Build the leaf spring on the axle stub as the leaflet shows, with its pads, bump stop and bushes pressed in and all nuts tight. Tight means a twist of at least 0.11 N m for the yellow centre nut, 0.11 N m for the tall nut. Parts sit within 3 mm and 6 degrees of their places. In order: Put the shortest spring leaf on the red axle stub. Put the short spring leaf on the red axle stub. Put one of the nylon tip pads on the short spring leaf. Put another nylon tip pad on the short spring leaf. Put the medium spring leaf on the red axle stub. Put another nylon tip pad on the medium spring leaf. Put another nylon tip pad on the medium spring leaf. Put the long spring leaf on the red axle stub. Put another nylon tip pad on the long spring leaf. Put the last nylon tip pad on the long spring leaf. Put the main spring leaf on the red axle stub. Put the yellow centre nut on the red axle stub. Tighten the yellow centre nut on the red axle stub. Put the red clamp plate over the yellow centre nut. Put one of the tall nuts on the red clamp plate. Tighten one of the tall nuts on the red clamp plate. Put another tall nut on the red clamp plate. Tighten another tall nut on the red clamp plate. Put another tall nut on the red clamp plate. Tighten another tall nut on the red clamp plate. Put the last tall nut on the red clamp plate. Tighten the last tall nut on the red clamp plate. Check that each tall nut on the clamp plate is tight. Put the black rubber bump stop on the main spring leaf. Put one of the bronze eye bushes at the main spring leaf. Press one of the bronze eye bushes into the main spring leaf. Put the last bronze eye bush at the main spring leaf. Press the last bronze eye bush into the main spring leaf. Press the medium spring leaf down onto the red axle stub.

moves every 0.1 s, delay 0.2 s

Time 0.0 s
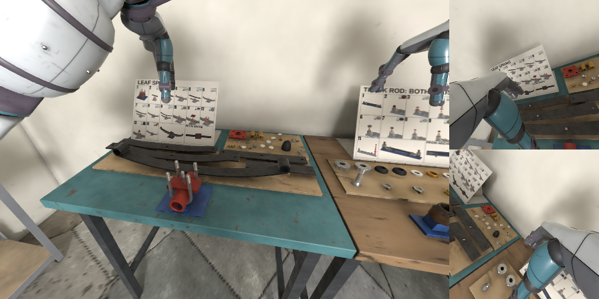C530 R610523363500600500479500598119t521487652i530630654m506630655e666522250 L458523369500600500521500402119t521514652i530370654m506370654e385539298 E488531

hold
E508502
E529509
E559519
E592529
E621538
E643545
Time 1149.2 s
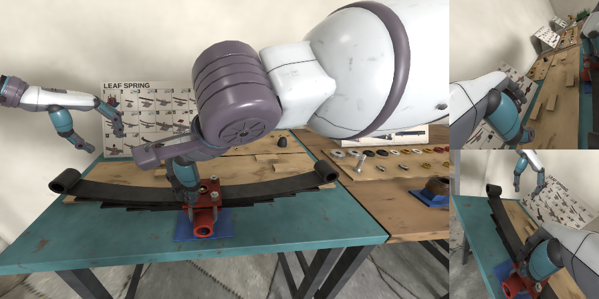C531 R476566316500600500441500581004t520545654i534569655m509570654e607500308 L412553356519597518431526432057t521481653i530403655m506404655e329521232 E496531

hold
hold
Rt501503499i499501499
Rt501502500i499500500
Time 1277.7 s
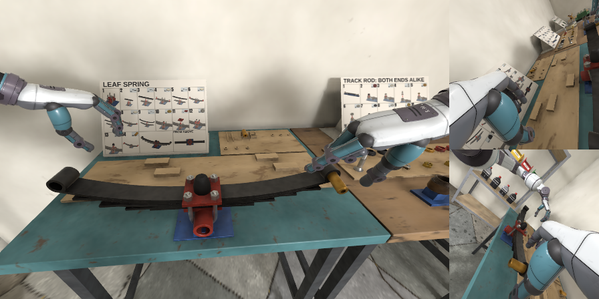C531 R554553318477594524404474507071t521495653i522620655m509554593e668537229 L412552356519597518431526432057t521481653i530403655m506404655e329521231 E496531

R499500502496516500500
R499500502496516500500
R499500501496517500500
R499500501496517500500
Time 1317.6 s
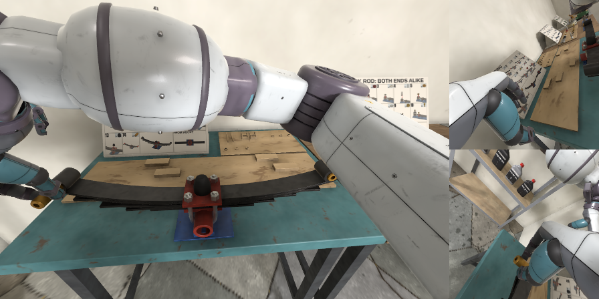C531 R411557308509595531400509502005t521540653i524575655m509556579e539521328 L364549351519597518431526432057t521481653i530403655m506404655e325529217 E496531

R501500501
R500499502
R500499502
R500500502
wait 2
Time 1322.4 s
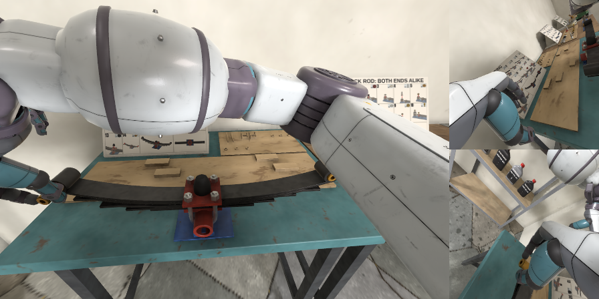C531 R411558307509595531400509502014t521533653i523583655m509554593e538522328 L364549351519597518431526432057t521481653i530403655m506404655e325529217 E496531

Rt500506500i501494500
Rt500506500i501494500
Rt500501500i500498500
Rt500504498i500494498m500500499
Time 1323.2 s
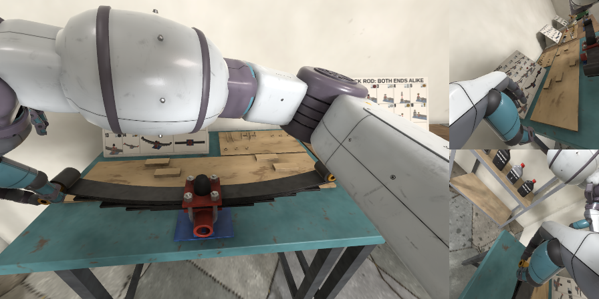C531 R411558307509595531400509502005t521538653i524575655m509554591e538522328 L364549351519597518431526432057t521481653i530403655m506404655e325529217 E496531

Ri502487496m500500496
Rm500500496
hold
Rm500500496
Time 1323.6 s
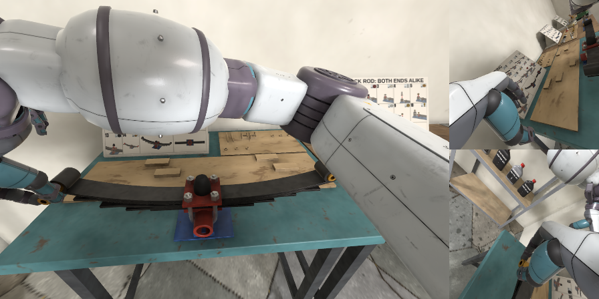C531 R411558307509595531400509502005t521539653i524574655m509554586e538522328 L364549351519597518431526432057t521481653i530403655m506404655e325529217 E496531

hold
R500499500m500500496
R500498501
R500498502m500501498
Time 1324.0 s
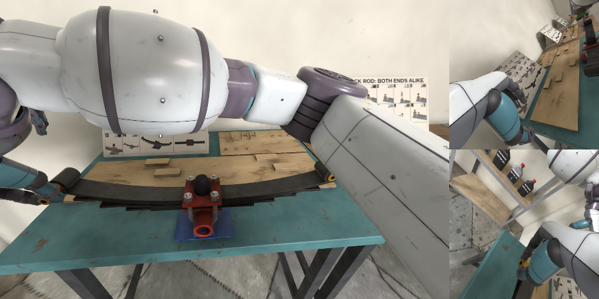C531 R411558307509595531400509502005t521539653i524574655m509554581e538522328 L364549351519597518431526432057t521481653i530403655m506404655e325529217 E496531

R500499502
R500500502
hold
R499500501
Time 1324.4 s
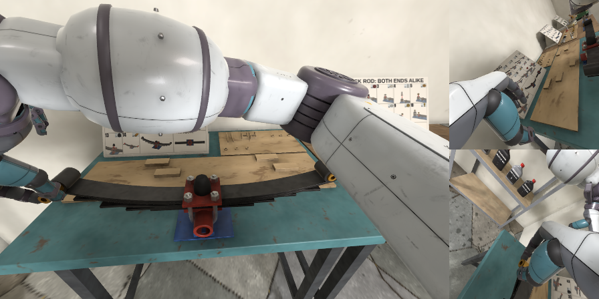C531 R411557307509595531400509502005t521539653i524574655m509555579e538522328 L364549351519597518431526432057t521481653i530403655m506404655e325529217 E496531

hold
hold
hold
R500499501
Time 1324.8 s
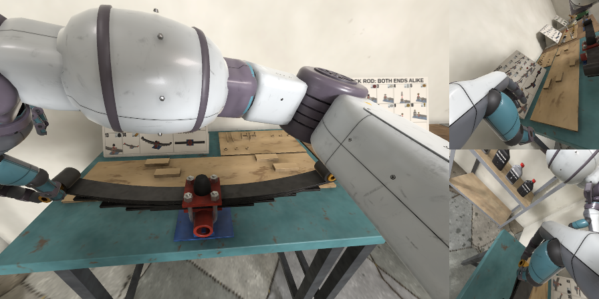C531 R411557308509595531400509502005t521539653i524574655m509555579e538522328 L364549351519597518431526432057t521481653i530403655m506404655e325529217 E496531

hold
R500499502
R500500502
hold
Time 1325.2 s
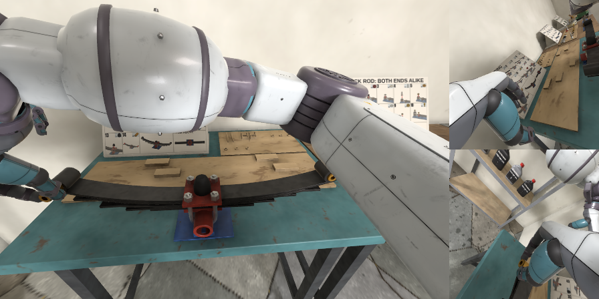C531 R411557308509595531400509502005t521539653i524574655m509555579e538522328 L364549351519597518431526432057t521481653i530403655m506404655e325529217 E496531

hold
hold
R500499501
R500499502
hold
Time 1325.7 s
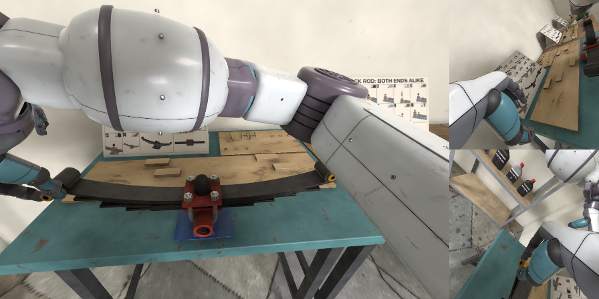C531 R411557309509595531400509502005t521539653i524574655m509555579e539522329 L364549351519597518431526432057t521481653i530403655m506404655e325529217 E496531

R500500502
hold
R500500502
hold
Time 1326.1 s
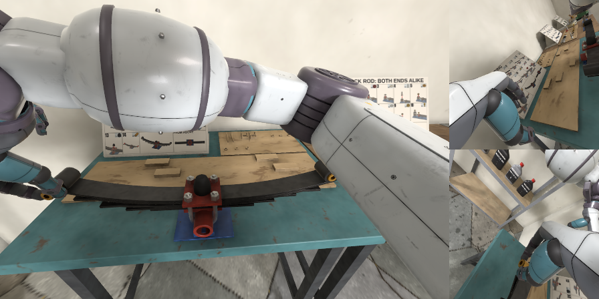C531 R411557309509595531400509502005t521539653i524574655m509555579e539522329 L364549351519597518431526432057t521481653i530403655m506404655e325529217 E496531

hold
R500499499
hold
hold
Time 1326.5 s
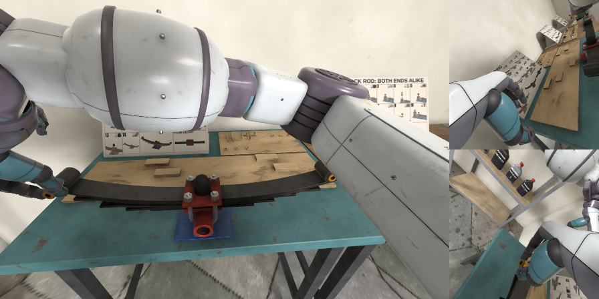C531 R411557310509595531400509502005t521539653i524574655m509555579e539522329 L364549351519597518431526432057t521481653i530403655m506404655e325529217 E496531

hold
R500500501
R499500502
R500501502t503513497m500501500
R500501501e502498500
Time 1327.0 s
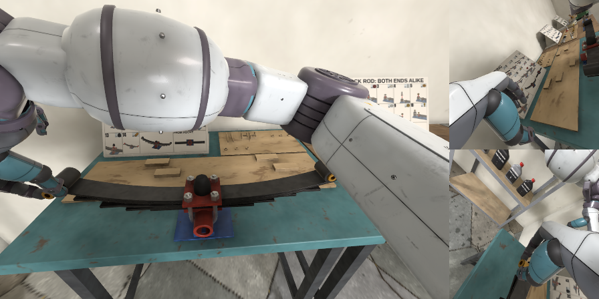C531 R411557310509595531400509502005t521539653i524574655m509555579e539522329 L364549351519597518431526432057t521481653i530403655m506404655e325529217 E496531

R500500502
hold
hold
hold
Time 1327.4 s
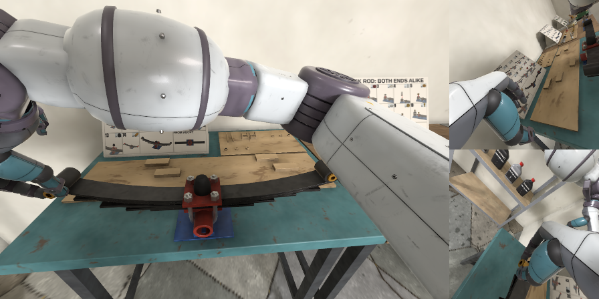C531 R411557311509595531400509502005t522539654i524574655m509556579e539522329 L364549351519596518431526432057t521481653i530403655m506404655e325529217 E496531

Rt501506498i501494498
Rt499500500i500499500
Rt500499500i500501500
hold
Rt501499500i500501500
Ri500501500
Rt500495500i499505500m500500501
Rt500493499i499509499m500501504
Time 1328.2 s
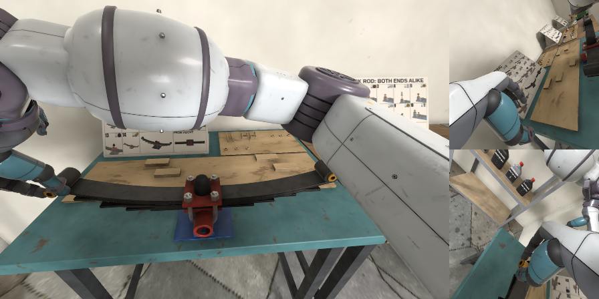C531 R411557311509595531400509502009t522537654i524577655m509556579e539522329 L364549351519597518431526432057t521481653i530403655m506404655e325529217 E496531

Rt499491499i498510499m500498508
Rt500490500i499511500m499498510
Rt500490500i499510500m500497507
Rt500489500i499511500m500499505
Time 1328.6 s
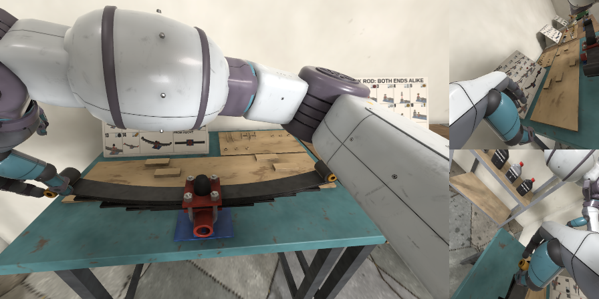C531 R411557311509595531400509502021t522529653i522586655m509555585e539522329 L364549351519597518431526432057t521481653i530403655m506404655e325529217 E496531

Rt499489500i499511500m500500503
Rt500488500i500511500m500501503
Rt500489500i500511500
Rt500489500i500511500
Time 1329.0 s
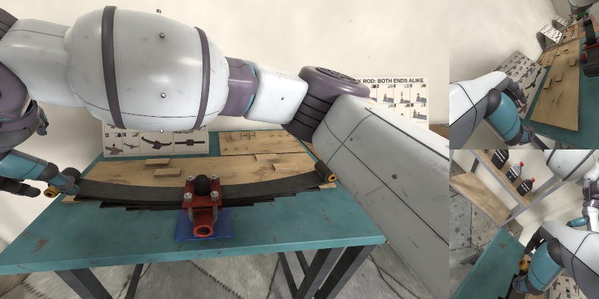C531 R411557311509595531400509502040t521516653i521600655m509554591e539522329 L364549351519597518431526432057t521481653i530403655m506404655e325529217 E496531

Rt500490500i500509500
Rt500494500
hold
hold
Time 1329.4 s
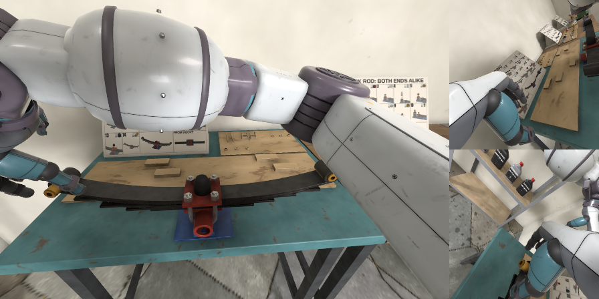C531 R411557311509595531400509502060t521503653i521613655m509554593e539522329 L364549351519597518431526432057t521481653i530403655m506404655e325529217 E496531

hold
R501499500
R501498499
R501495499
R500493500499502501500
R500493501499506502500
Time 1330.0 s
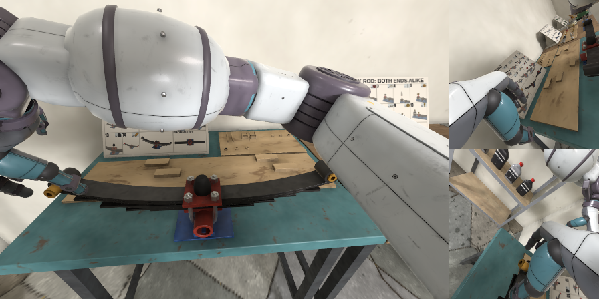C531 R411557311509595531400509502062t521501653i521614655m509554593e539522328 L364549351519597518431526432057t521481653i530403655m506404655e325529217 E496531

R499495502499510502500
R499498503498514503500
R499499503498516503500
R499499503498517503500e495492498
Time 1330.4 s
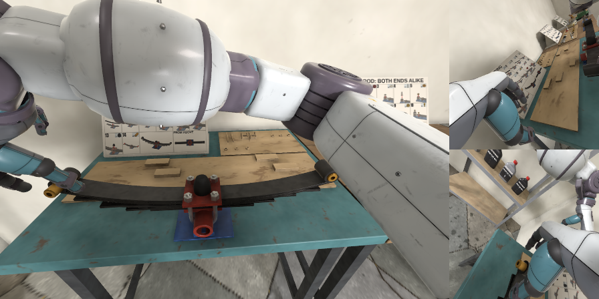C531 R411554311509595529401507510062t521501653i521614655m509554593e539520328 L364549351519597518431526432057t521481653i530403655m506404655e325529217 E496531

R499499502498517503500 Le500504501
R500499503499517504500e496495499
R500500503499516504500
R500499504498516503500
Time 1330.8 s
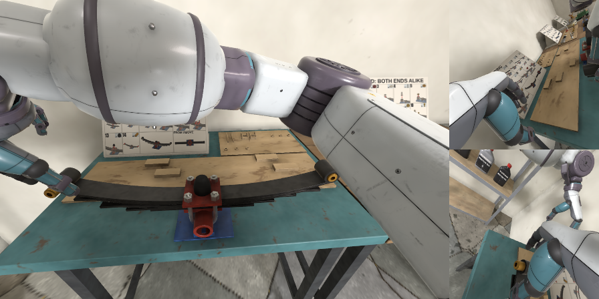C531 R411553312511597523406503534062t521501653i521614655m509554593e537518328 L364548351519596518431526432057t521481653i530403655m506404655e325529217 E496531

R500500503498516503500
R501501503498517503500e494494498
R501501503499517503500
R501501504499517503500
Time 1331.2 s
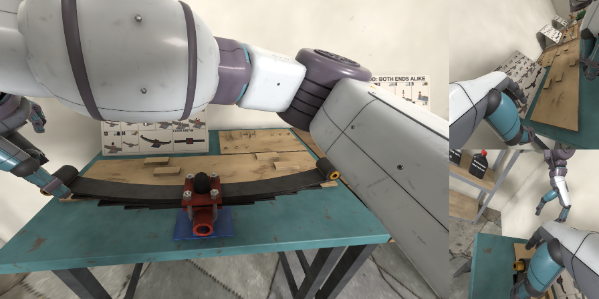C531 R411552313511598518417500555062t521501653i521614655m509554593e535515327 L364547350519597518431526432057t521481653i530403655m506404655e325528217 E496531

R500502503498516503500
R499501503498516503500
R499501503498516503500
R500502503498517503500e493491497
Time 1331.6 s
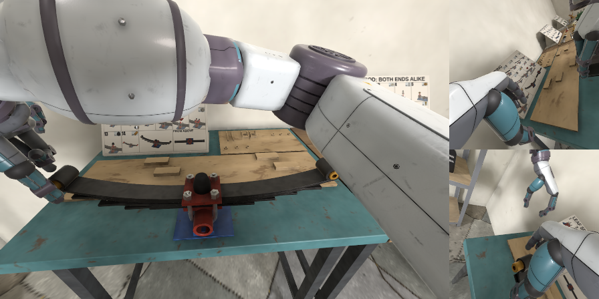C531 R411553314510599512433498574062t521501653i521614655m509554593e532514326 L364547350519597518431526432057t521481653i530403655m506404655e325528217 E496531

R500503503498517503500e496480495
R500502503499516503500e495473493 Le500500500
R500503503499516503500e495474492
R500503503498517503500e495474491
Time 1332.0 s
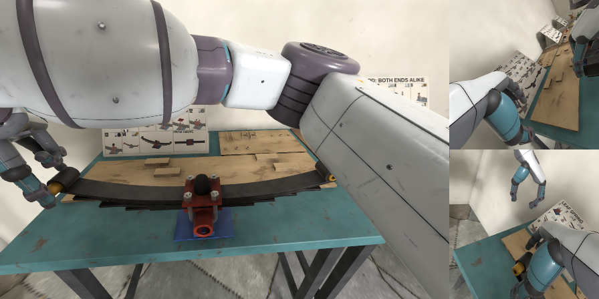C531 R411555315507600506453498588062t521501653i521614655m509554593e529512325 L364549351519596518431526432057t521481653i530403655m506404655e325529217 E496531

R500501503498517504500e494472490
R501502503498516503500e493479491
R501502503498515503500
R500504503498513502500e493494496
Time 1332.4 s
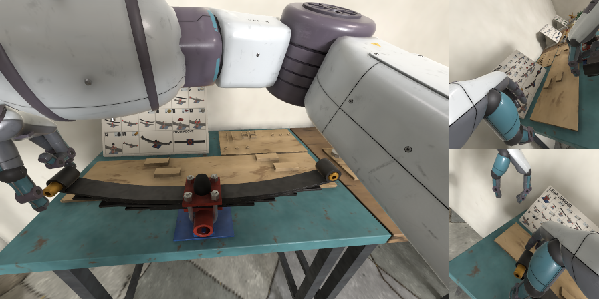C531 R411556316503600502476499597062t521501653i521614655m509554593e527501321 L364548351519597518431526432057t521481653i530403655m506404655e325529217 E496531

R499501503499509502500e495489495
hold
hold
hold
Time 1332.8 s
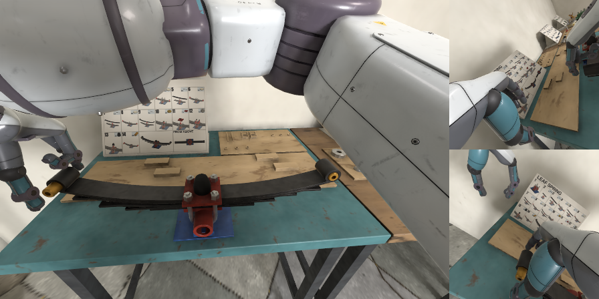C531 R411557317500600500495500600062t521501653i521614655m509554593e525496319 L364548351519597518431526432057t521481653i530403655m506404655e325529217 E496531

hold
Rt500504500i500498500
Rt500507500i500495500
Rt500505500i500491500
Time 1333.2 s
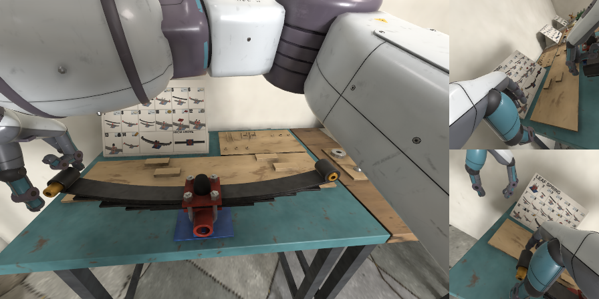C531 R411557317499600500495500600062t521501653i521614655m509554593e524496319 L364548351519597518431526432057t521481653i530403655m506404655e325529217 E496531

Rt500505500i500497500
Rt500504500i500497500
Rt500504500i500498500
Ri500497500
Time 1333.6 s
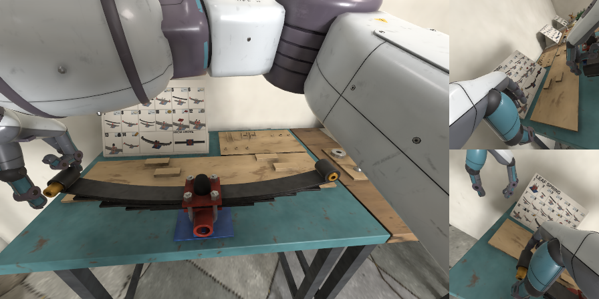C531 R411557317500600500495500600053t521507653i521606655m509554593e524496319 L364548351519597518431526432057t521481653i530403655m506404655e325529217 E496531

Rt500512500i501488500m500500497
Rt500501500i500499500m499500500
Rm500500501
Rm500500502
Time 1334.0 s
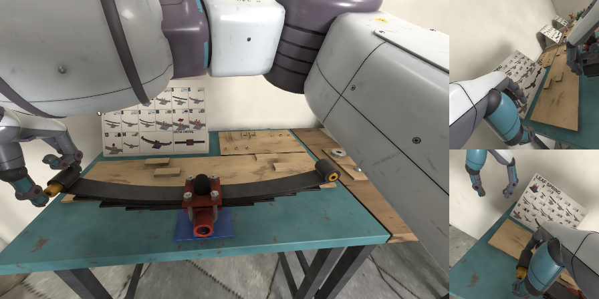C531 R411557317500600500495500600045t521513653i522602655m509554592e525496319 L364548351519597518431526432057t521481653i530403655m506404655e325529217 E496531

hold
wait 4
R500499501
R500499502
R500500502
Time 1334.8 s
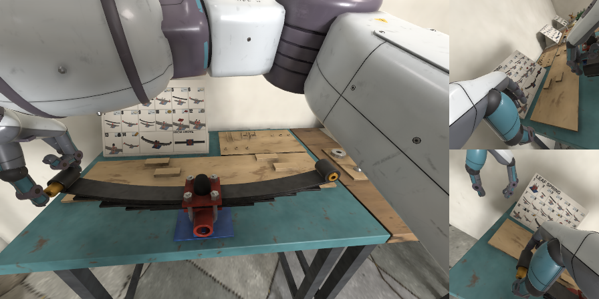C531 R411557317500600500495500600047t522512653i521604655m509554593e525496319 L364548351519597518431526432057t521481653i530403655m506404655e325529217 E496531

hold
R499501502
hold
R500500501
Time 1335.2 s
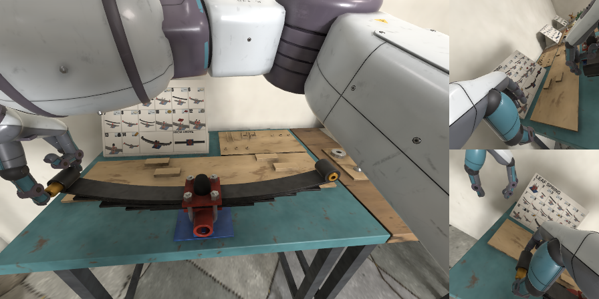C531 R411557318500600500495500600047t522512653i521604655m509554593e525496319 L364548351519597518431526432057t521481653i530403655m506404655e325529217 E496531

hold
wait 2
R500500501
R500500502
hold
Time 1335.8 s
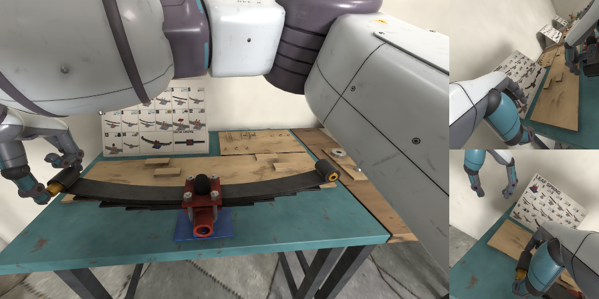C531 R411557319500600500495500600047t522511653i521604655m509554593e525496319 L364548351519597518431526432057t521481653i530403655m506404655e325529217 E496531

R500500502
R500500502
hold
R500500501
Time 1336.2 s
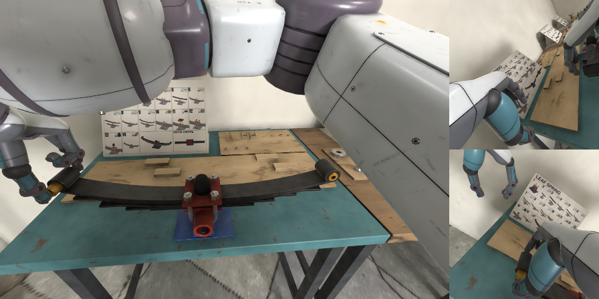C531 R411557319500600500495500600047t522511653i521604655m509554593e525496320 L364548351519597518431526432057t521481653i530403655m506404655e325529217 E496531

hold
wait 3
R500500501
R500500502
hold
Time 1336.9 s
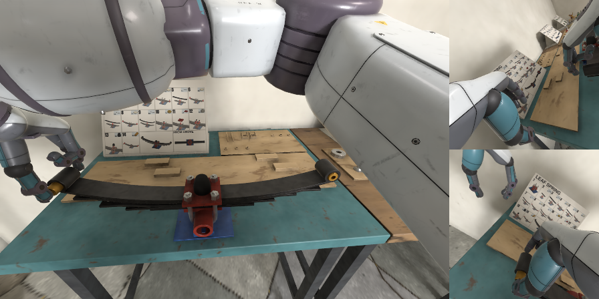C531 R411557320500600500495500600047t522511653i521604655m509554593e525497320 L364548351519597518431526432057t521481653i530403655m506404655e325529217 E496531

hold
R500500501
hold
Rt500501500
hold
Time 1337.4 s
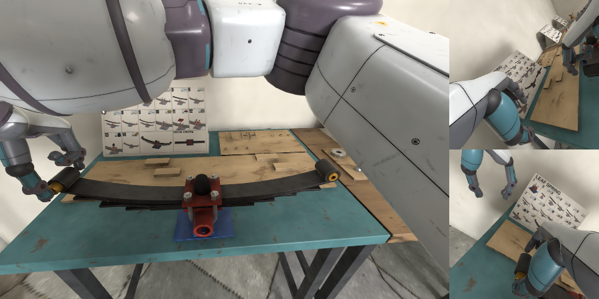C531 R411557320500600500495500600047t522511653i521604655m509554593e525497320 L364548351519597518431526432057t521481653i530403655m506404655e325529217 E496531

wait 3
R500500501
hold
R500500501
R500500501
hold
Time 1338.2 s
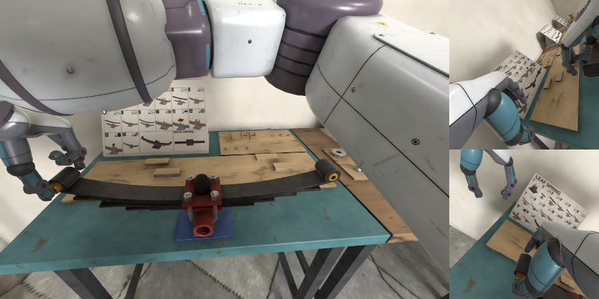C531 R411557321500600500495500600047t522512653i521604655m509554593e525497320 L364548351519597518431526432057t521481653i530403655m506404655e325529217 E496531

R500500501
hold
hold
hold
R500500501
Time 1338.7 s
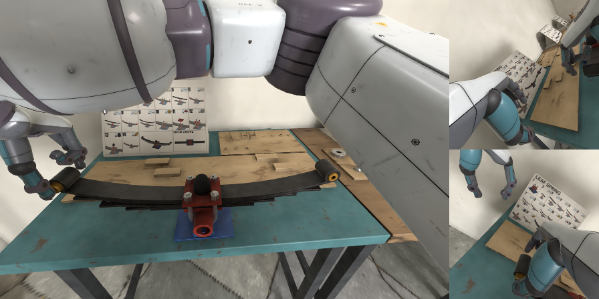C531 R411557321500600500495500600047t522512653i521604655m509554593e525497320 L364548351519597518431526432057t521481653i530403655m506404655e325529217 E496531

R500500502
hold
R501500502
hold
hold
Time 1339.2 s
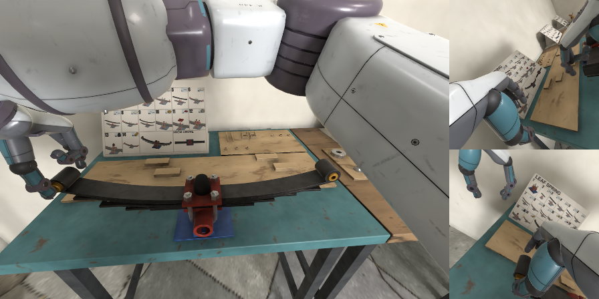C531 R411557322500600500495500600047t522512653i521604655m509554593e525497320 L364548351519597518431526432057t521481653i530403655m506404655e325529217 E496531

hold
R499501500
R499501501
hold
R500500501
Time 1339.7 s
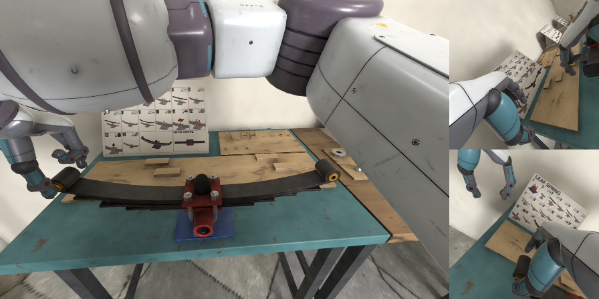C531 R411557322500600500495500600047t522512653i521604655m509554593e526497320 L364548351519597518431526432057t521481653i530403655m506404655e325529217 E496531

hold
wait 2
R500500501
hold
hold
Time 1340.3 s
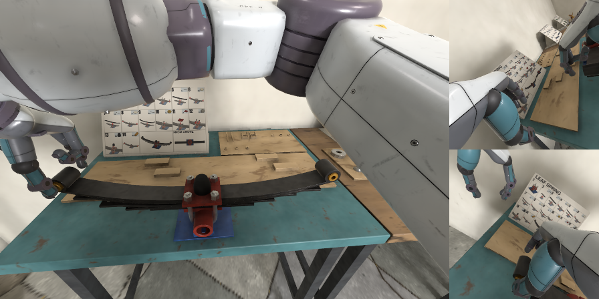C531 R411557322500600500495500600047t522512653i521604655m509554593e526497320 L364548351519597518431526432057t521481653i530403655m506404655e325529217 E496531

R499499500
hold
hold
hold
R500500501
